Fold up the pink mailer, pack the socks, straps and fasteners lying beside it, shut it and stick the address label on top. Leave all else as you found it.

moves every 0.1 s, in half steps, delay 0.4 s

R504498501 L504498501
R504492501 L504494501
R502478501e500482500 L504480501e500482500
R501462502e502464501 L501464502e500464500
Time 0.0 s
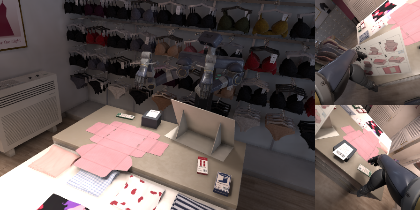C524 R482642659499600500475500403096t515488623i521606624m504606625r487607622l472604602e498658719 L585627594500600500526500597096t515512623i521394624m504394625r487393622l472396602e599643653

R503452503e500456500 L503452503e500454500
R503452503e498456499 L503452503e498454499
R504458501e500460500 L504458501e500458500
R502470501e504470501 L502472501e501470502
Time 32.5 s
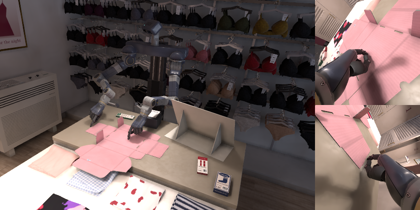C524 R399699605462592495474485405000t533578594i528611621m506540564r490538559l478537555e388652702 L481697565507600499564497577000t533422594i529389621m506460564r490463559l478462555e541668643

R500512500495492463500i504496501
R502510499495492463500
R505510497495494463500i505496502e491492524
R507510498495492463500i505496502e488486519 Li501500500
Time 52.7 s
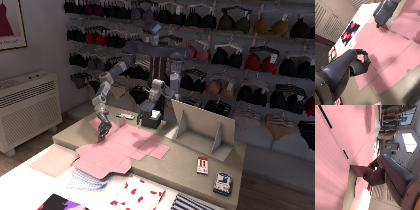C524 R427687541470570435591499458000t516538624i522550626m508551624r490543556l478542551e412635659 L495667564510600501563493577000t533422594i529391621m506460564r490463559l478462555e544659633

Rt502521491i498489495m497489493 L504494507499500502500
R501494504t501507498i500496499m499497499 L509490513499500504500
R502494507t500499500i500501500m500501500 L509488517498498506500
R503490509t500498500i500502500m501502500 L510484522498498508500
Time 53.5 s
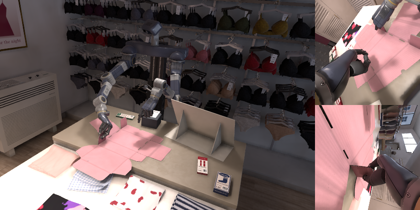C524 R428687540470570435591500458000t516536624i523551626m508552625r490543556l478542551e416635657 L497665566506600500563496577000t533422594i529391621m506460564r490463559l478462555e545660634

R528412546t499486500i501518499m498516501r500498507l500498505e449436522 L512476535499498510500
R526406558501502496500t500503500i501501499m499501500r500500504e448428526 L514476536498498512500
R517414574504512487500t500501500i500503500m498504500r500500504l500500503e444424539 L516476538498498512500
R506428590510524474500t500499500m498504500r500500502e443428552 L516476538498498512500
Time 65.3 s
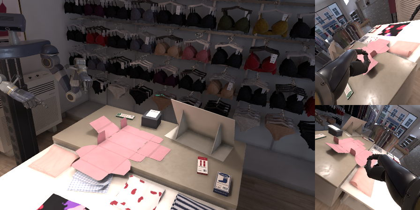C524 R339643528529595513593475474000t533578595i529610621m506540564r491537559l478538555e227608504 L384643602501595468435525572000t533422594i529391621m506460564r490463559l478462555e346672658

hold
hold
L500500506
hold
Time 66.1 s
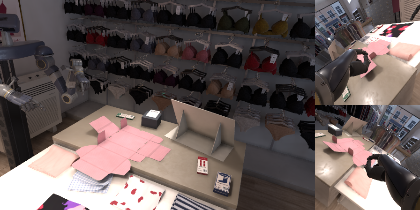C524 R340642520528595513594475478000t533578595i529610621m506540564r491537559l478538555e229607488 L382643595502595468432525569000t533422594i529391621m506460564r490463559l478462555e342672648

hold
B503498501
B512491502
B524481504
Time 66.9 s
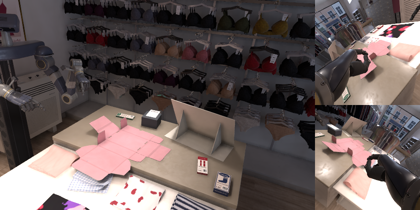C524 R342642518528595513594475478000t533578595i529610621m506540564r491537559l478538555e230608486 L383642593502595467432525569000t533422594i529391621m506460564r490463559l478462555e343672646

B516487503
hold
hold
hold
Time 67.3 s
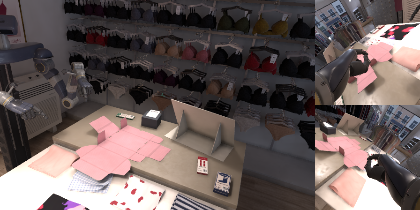C524 R353643498527595515595476480000t533578595i529610621m506540564r491537559l478538555e241608467 L393643574502595469431524568000t533422594i529391621m506460564r490463559l478462555e350672629

hold
hold
hold
hold
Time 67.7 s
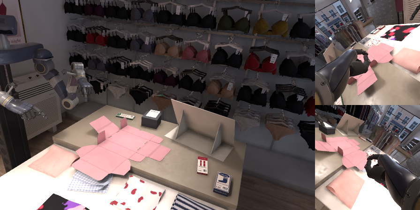C524 R353642498528595514595475480000t533578595i529610621m506540564r491537559l478538555e243607462 L393643574503595468431525567000t533422594i529391621m506460564r490463559l478462555e351672625

hold
hold
hold
R511512493 L508512475499500502500
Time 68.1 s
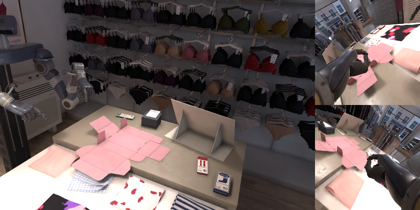C524 R354643496528595515595476480000t533578595i529610621m506540564r491537559l478538555e243608462 L393643572503595468431525568000t533422594i529391621m506460564r490463559l478462555e351672625

R521528486501500502500 L515526450499502504500
R534540477 L521536431498502506500
R542548473501500502500 L524542420498502508500
R549556471501502502500e546524493 L527546412497502510500
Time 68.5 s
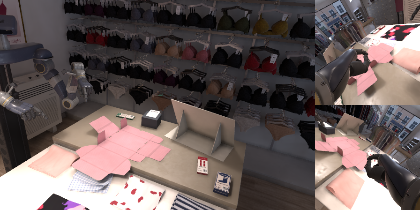C524 R353642497528595514595475480000t533578595i529610621m506540564r491537559l478538555e243608462 L393643573503595468431525568000t533422594i529391621m506460564r490463559l478462555e351672625

R553562470501502502500 L530546409497502510500
R555564471501502502500 L529550404496502507500
R555562469501500502500 L526554401496502507500
R554560466501500502500 L527550397495502509500
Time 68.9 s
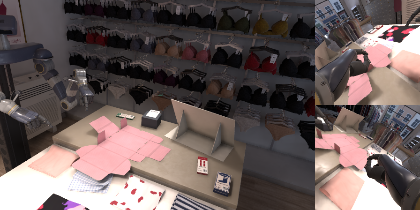C524 R362652491525595516595478480000t533578595i529610621m506540564r491537559l478538555e249613461 L398652556496594467431521569000t533422594i529391621m506460564r490463559l478462555e350672621

R555560464501502504500e555524504 L527546397495502509500
R555562464501502504500e558522507 L528552406496502507500
R552562466501502502500e557528511 L531560419496502507500
R547558470501502502500e554532514 L529574440494500506500
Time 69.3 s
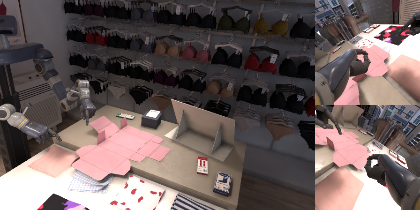C524 R374667484523596517596481479000t533578595i529610621m506540564r491537559l478538555e261619460 L405663535489593466431517570000t533422594i529391621m506460564r490463559l478462555e351671615

R544548474e552530516 L524582461493500504500
R536536479502500501500e543524515 L517570478493500502500
R524526484 L513548485
R511512491500502500500 L506524494496498501500
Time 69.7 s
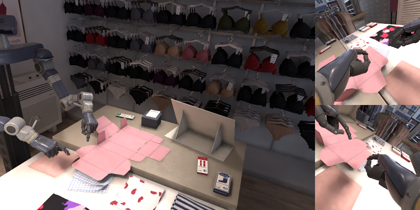C524 R386681476520596519596485478000t533578595i529610621m506540564r491537559l478538555e273625462 L411676515481592464431514571000t533422594i529390621m506460564r490463559l478462555e355665606

hold
hold
hold
hold
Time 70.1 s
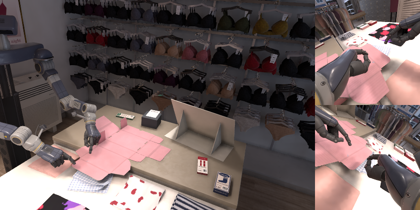C524 R393688472518596520597486478000t533578595i529610621m506540564r491537559l478538555e281630465 L415689510479590462431514571000t533422594i529390621m506460564r490463559l478462555e355664604

hold
R501498504
R503498505 L499498502
R503498505
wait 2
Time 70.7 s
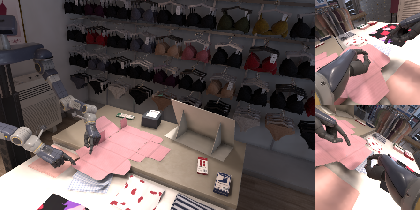C524 R393689471519596520596486477000t533578595i529610621m506540564r491537559l478538555e282630465 L415690509479589460430515570000t533422594i529390621m506460564r490463559l478462555e355664604

hold
R499512504 L498518499
R498526506 L497538495
R500534508 L494542492
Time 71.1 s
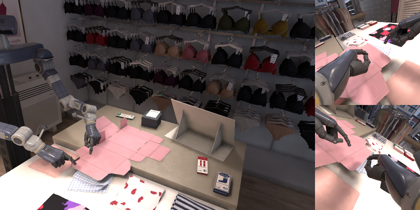C524 R394689472519596520596486477000t533578595i529610621m506540564r491537559l478538555e282630466 L415690509479589460430515570000t533422594i529390621m506460564r490463559l478462555e355664603

R502534507 L494536494
R503536505505498497500 L494530498
R502538507514498496500 L498522501
R502544507516498496500 L498510501
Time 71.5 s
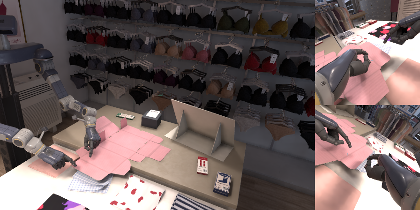C524 R394692472519596520596486477000t533578595i529610621m506540564r491537559l478538555e283632466 L415694508479589460431515570000t533422594i529390621m506460564r490463559l478462555e354665603

R502544507516498496500
R503530509514498496500
R506512514511498497500
R506500514509500497500
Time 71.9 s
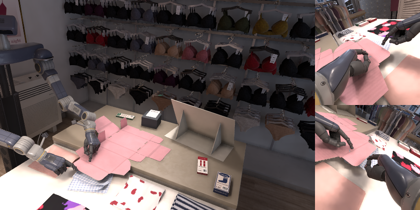C524 R395701473520594526596486477000t533578595i529610621m506540564r491537559l478538555e284639470 L414702507479589460430515570000t533422594i529390621m506460564r490463559l478462555e353665603

R504492514507500498500e508500502
R503484511e505492497
R503476511i501500500e504488495
R502472513e502486492
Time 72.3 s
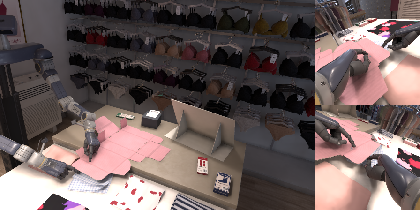C524 R396707476522591536596486477000t533578595i528610621m506540564r491537559l478538555e286647475 L414702507479589460430515570000t533422594i529390621m506460564r490463559l478462555e353665603

R504470516501498498500e503484490
R505470516502498499500e506488494
R507474517504498499500i503502499e507490498 L497502503502502501500
R509476517i504502499
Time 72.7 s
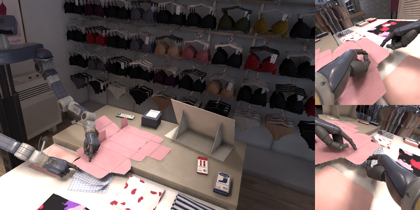C524 R397704478522590538596486477000t533578595i527609622m506540564r491537559l478538555e286646474 L414701507480589460430515570000t533422594i529390621m506460564r490463559l478462555e353665603

R510478522i505503499
R512478529499498498500i505503498 Li500502501
R515478534496498499500i506503498
R516480536494498500500i506503498
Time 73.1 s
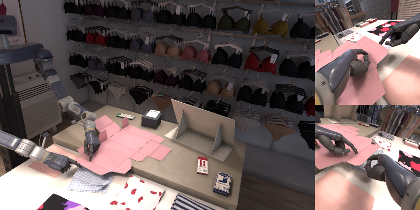C524 R398699480522589540596487476000t533578595i526608622m506540564r491537559l478538555e286643472 L414701507480589460430516570000t533422594i529389621m506460564r490463559l478462555e353666603

R516484536494498500500i507502499 Li503503501
R516492536494498500500
R517496534i506501500
R509500526498496501500i505501500 L491506495i504504501
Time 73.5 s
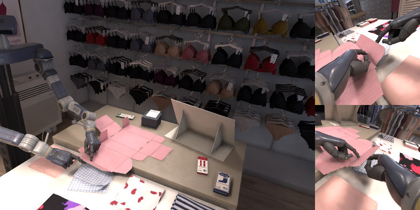C524 R401695484523589538596486476000t533578595i526609621m506540564r491537559l478538555e287641471 L415701508480589459430516569000t533422594i526388621m506460564r490463559l478462555e353666603

R504498514
R501498511 Li505504501
Ri506502499
Li506504502
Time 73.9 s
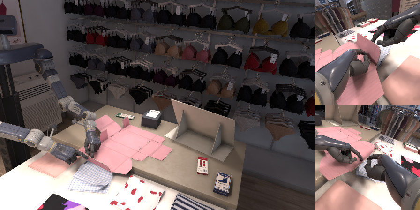C524 R404693489523591536596486475000t533578595i528610621m506540564r491537559l478538555e291637471 L415701508481589459429516569000t533422594i525389621m506460564r490463559l478462555e353666603

R501498511498496499500
Ri506502498 Li507504502
Li507504501
Li508504501
hold
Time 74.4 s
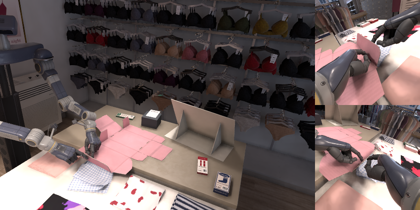C524 R404693489523591535596486475000t533578595i528610622m506540564r491537559l478538555e291637471 L415701508481589459429516569000t533422594i526390621m506460564r490463559l478462555e353666603

Ri506502499 Li507504501
Ri506503499 Li507504501
hold
hold
